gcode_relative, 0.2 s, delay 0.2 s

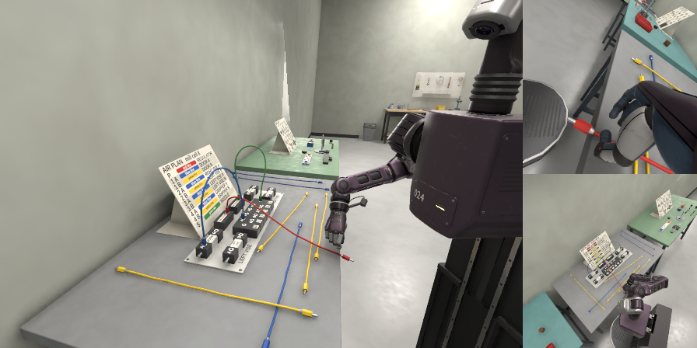R 163 -288 36, -12 7 -99, 52 85 0, 10, tips 14 24 90, 14 56 92, 5 37 62, -8 33 55, -18 33 50. Base. Camera 499 452 541, -8 -95 -31, -100 8 2

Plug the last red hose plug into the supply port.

G91 G1 X-2.1 Y0.7 Z-10.3 A0.1 B0.0 C-0.5 S10.1
